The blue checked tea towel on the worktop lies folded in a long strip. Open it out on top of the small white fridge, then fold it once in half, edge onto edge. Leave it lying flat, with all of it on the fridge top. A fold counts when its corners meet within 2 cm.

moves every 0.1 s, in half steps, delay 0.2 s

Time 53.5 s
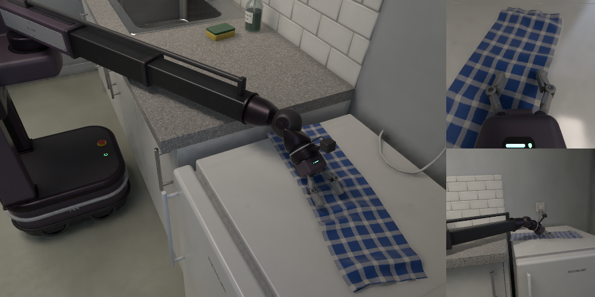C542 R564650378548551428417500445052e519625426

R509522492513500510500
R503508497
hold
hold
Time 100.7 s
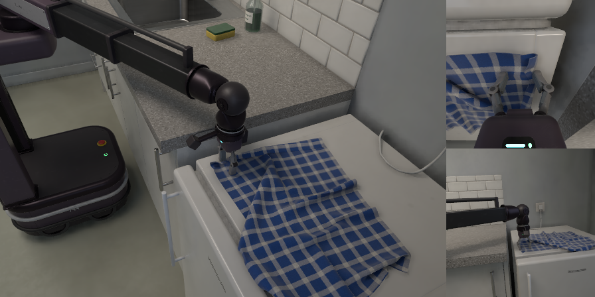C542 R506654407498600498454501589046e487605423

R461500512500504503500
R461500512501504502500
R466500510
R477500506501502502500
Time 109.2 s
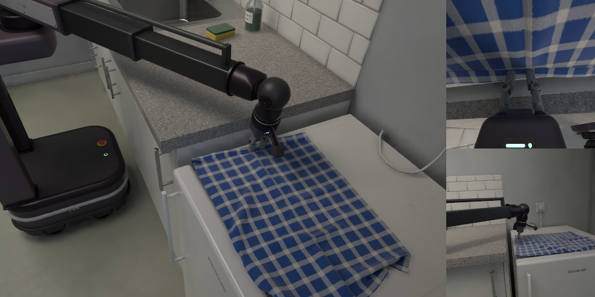C542 R526652424492597521406500466018e509605427

hold
hold
R500502500501502502495
hold
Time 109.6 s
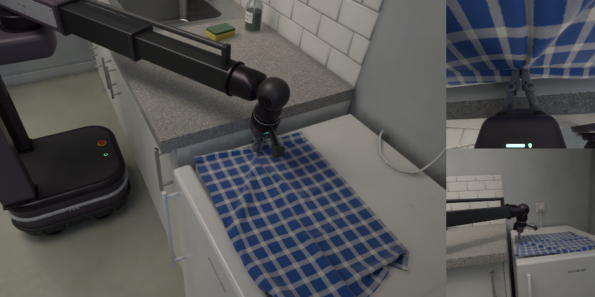C542 R526652423493598521406500466002e509605427

hold
hold
R501500502504500499500
R500496503512500498500
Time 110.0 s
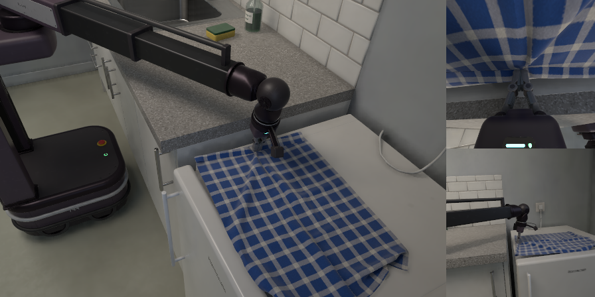C542 R526652423493597521406500467000e509605426

R498492504522500495500
R495484507530502493500
R494480505532504492500
R495482504525502492500
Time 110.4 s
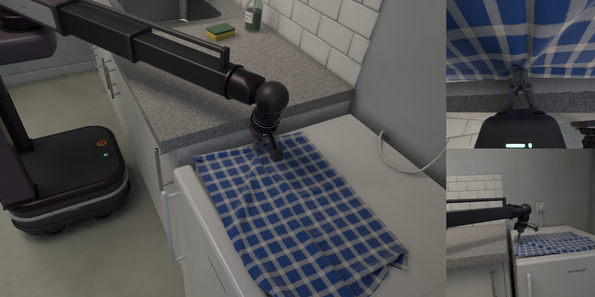C542 R526651424495595532406506467000e508605424

R498486504516500494500
R500492503509500498500
hold
hold
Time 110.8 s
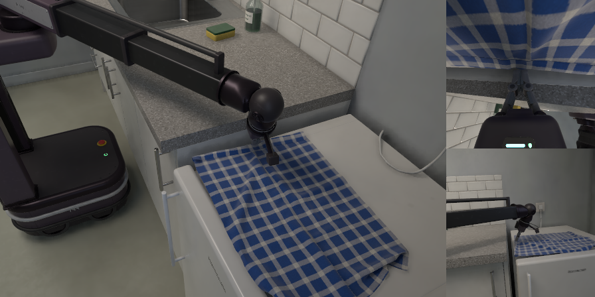C542 R525648425500589547406515470000e505605417

hold
R487502482496494514540
R477504467493490526540
R485502473494494521540
R494502489496498508540
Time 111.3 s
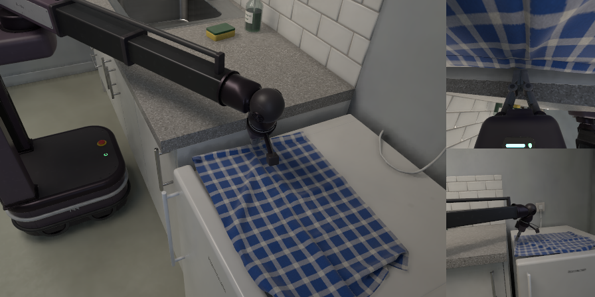C542 R524648424496589546406512469000e506605416

R497504500492498499537
R498510501486498496500
R500514503478500492500
R498518501471500490500
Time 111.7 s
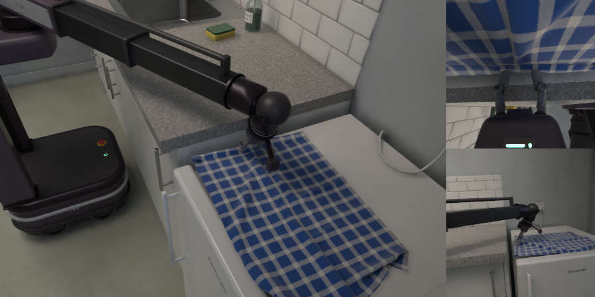C542 R522649420487590541406502466044e508605414

R497516503468500490500
R498514501470500492500
R498508501474500493500
R498504501479500494500
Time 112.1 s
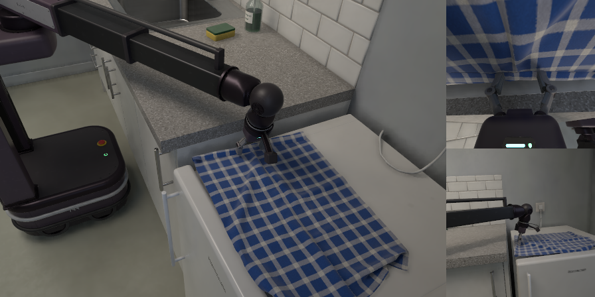C542 R522652420492597524406501465054e505605423

R498502507
R496502514
R493500519
R492498525501500502500
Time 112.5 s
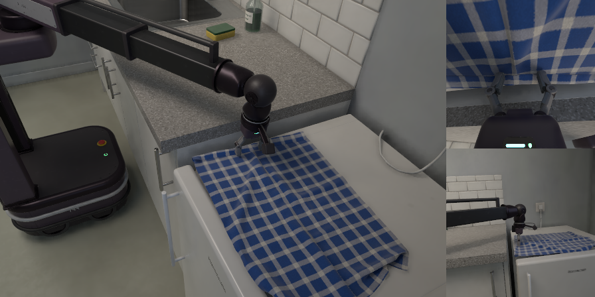C542 R521654421497600509406500465054e502605430

R492496522512500505500
R494492518525500511500
R496490511533500512500
R498486507533500509500
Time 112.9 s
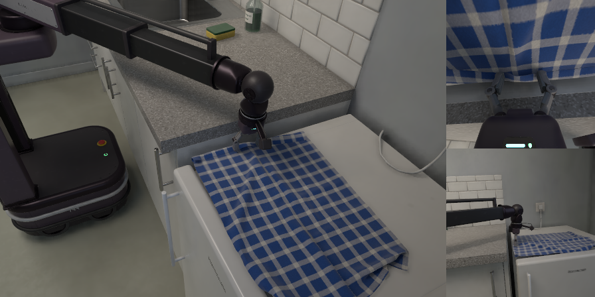C542 R519653426495599513406500465054e501605433

R497482505533502502500
R498480504532502494500
R497482503525502492500
R498486501516502492500
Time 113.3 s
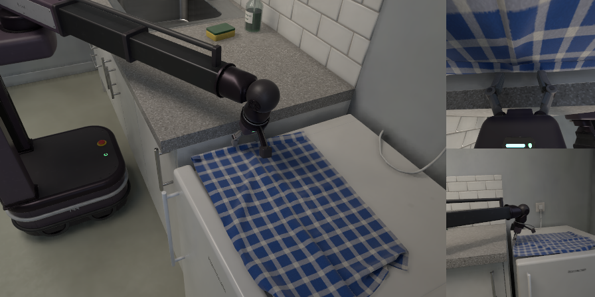C542 R519651428490593535406503466054e503605424

R498492501509502495500
hold
hold
R514504486494498508466
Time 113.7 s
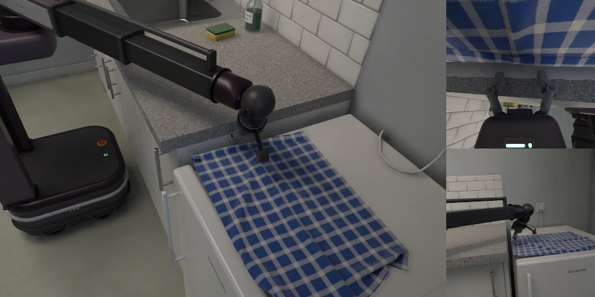C542 R518648428495588548406512468054e501605419

R525508474486496514500
R522510479483498511500
R508510494484498503500
R501510502482500497500
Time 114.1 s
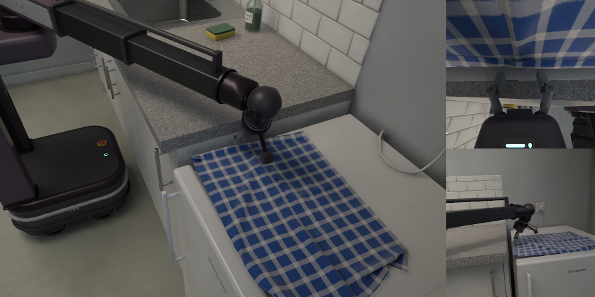C542 R521649425490589544406506466048e506605418

R501514502478500495500
R503512500481500495500
R502506499486500496500
R500504497493500498500
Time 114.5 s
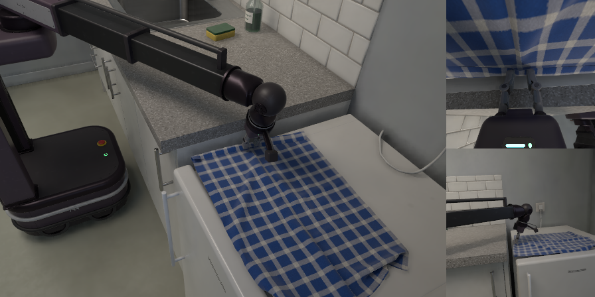C542 R522651424490594531406501466020e506605423

hold
hold
R500500500500500500490
R500500500500500500490
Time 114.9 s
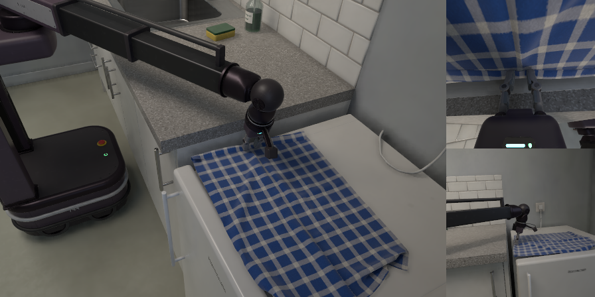C542 R522652424491596525406501466020e506605426

R500500500500500500491
R500500500500500500495
hold
hold
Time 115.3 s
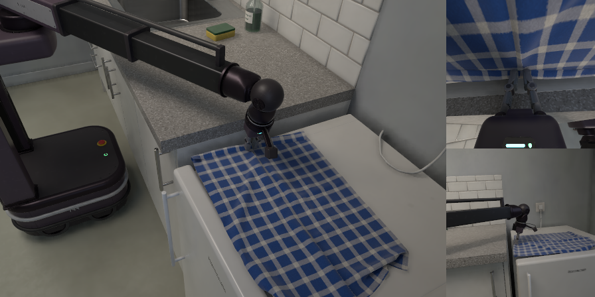C542 R522652424491596525406501466007e506605426

hold
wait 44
R501498502505498503500
R501494502512498505500
R498488501519500505500
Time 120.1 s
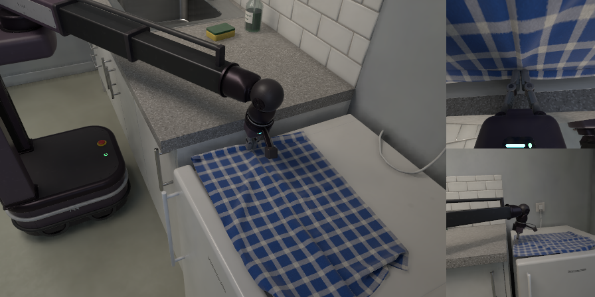C542 R522652424491596525406501465002e506605426

R495484504524500504500
R497486505521500501500
R499490506514502498495
R498494504509502498500
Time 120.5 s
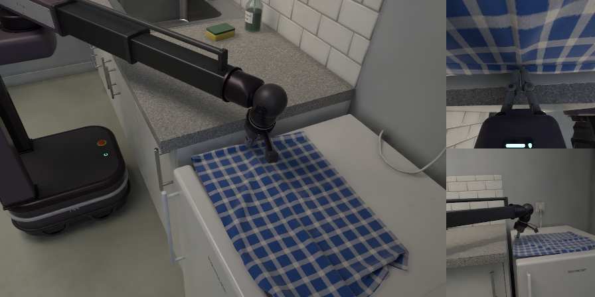C542 R522649425488591539406503465002e507605421

hold
hold
hold
hold
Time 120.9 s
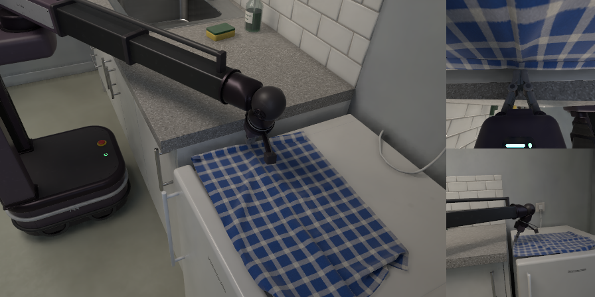C542 R521649425489589544406506466000e506605418

hold
R503508495490498503520
R505512491481498505500
R505508493485500504500
R502502499493500501500
R500502500493500498500
R500506500492500496500
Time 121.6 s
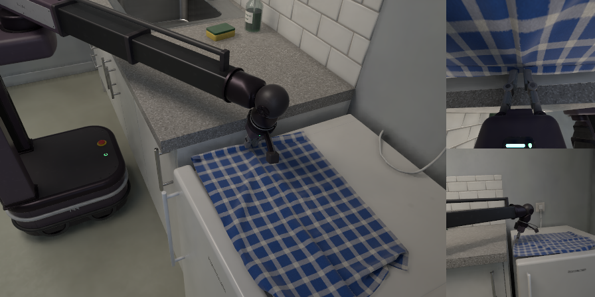C542 R522650424487592536406500465016e508605421

R500508500485500494500
R500510503481500493500
R500508503482500494500
R498506501488500495500
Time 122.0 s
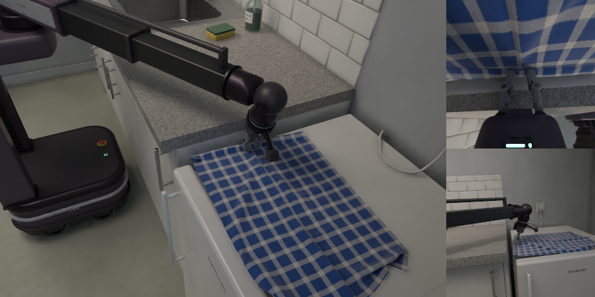C542 R522651424489595529406500465020e507605424

hold
hold
hold
R502502499498500501490
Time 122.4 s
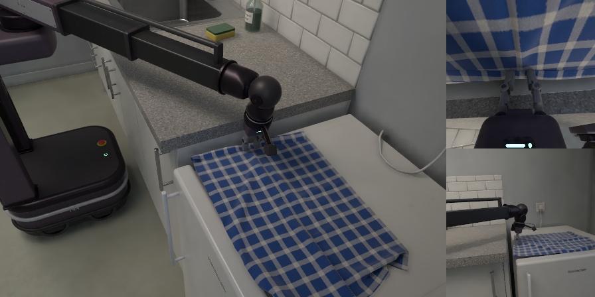C542 R522652425493598520406501465020e505605428

R502502499498500501490
R500502500501500502490
R500502500501500502493
R500502500500500500495
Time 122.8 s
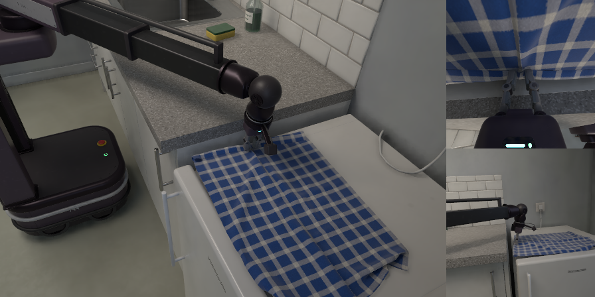C542 R522652425493598520406500465012e505605428

hold
hold
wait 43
R502500499503500503500
R502498499507500505500
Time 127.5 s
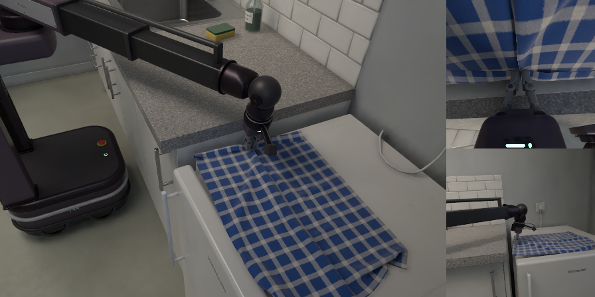C542 R522653424493598520406501465003e505605428

R502496499514500507500
R502490499519500507500
R502486499522500508500
R498484501524500504500
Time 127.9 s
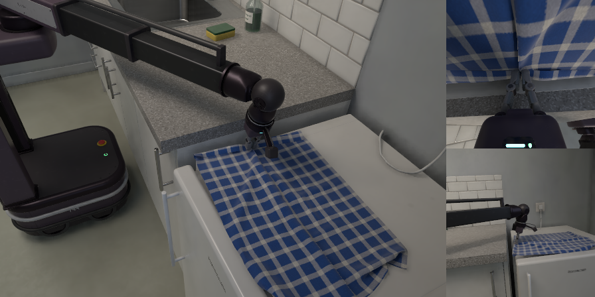C542 R522652424490596526406499465003e506605426

R497488503521502501500
R497490505516502497500
R499492506510500497500
R500496503504500499500
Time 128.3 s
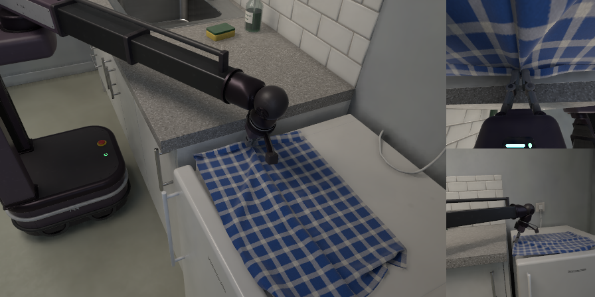C542 R522649424488590541406503466003e507605419

hold
R500500500
hold
hold
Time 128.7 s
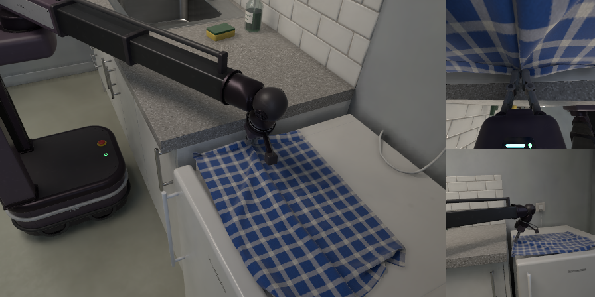C542 R522649425489589544406505466003e507605418

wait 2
R500504500494500499500
R502508499487500497500
R502512499480500498500
R502514496475498498500
R502512496477498498500
R500508497482500497500
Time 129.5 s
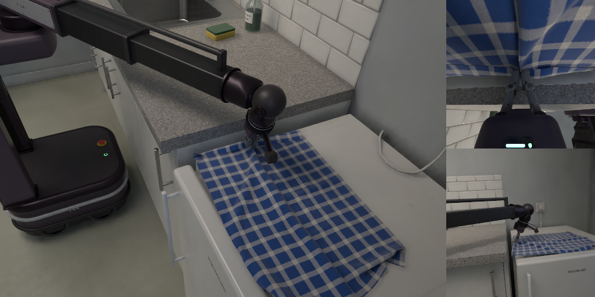C542 R522650425489593536406503466003e506605421

hold
R500502500496500498509
R500502500496500498500
R500502500496500498519
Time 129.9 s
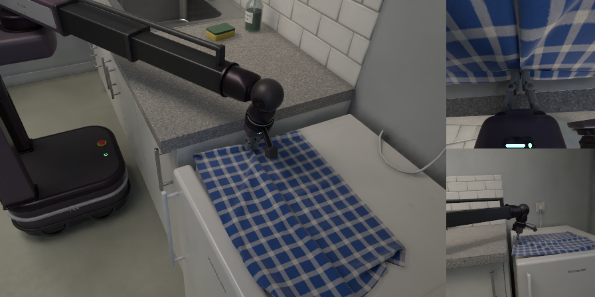C542 R522652424491597524406500465003e506605426

R501502502496500498500
R501502502496500498513
hold
hold
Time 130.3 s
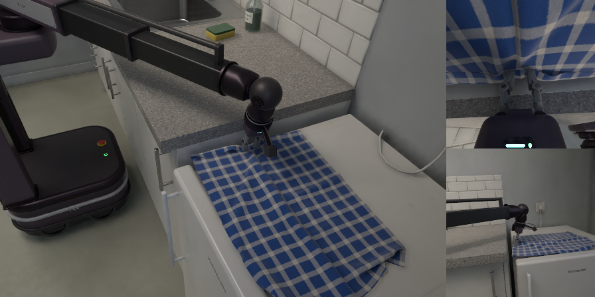C542 R522652424492597521406500465021e505605427

hold
hold
R502498499507500505500
R502494499515500508500
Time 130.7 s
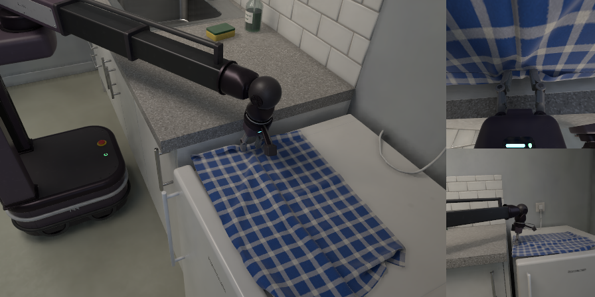C542 R522653424493598520406500465030e505605428

R500488497525500508500
R491482495531500506500
R467482486529502494500
R440486477524506482500
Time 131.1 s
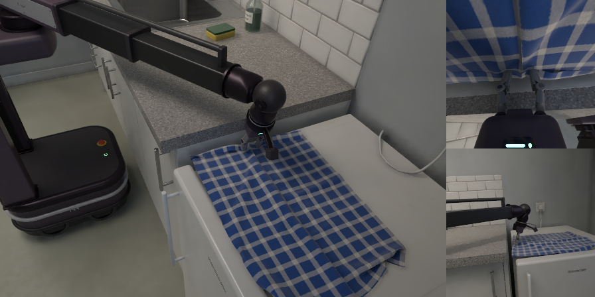C542 R522651424489595530406500465030e507605423

R419486471519506476500
R413488468513506479500
R412494466508504488500
R416498468
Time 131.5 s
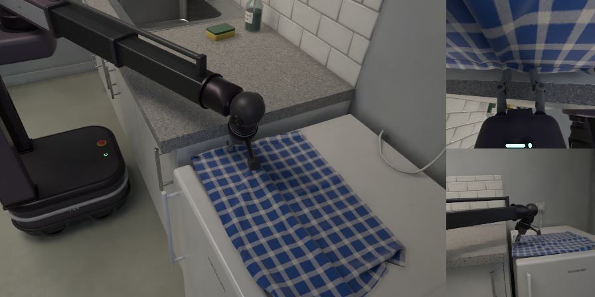C542 R511648420498588547406515469030e492605412

R433500473
R452500480
R475500489
hold
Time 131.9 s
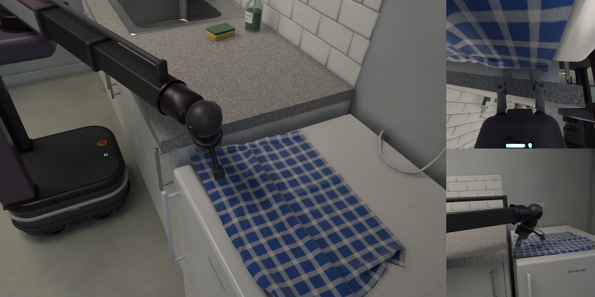C542 R494647413504586550407521471030e473605405

hold
hold
R500500500
R502500499499504496470
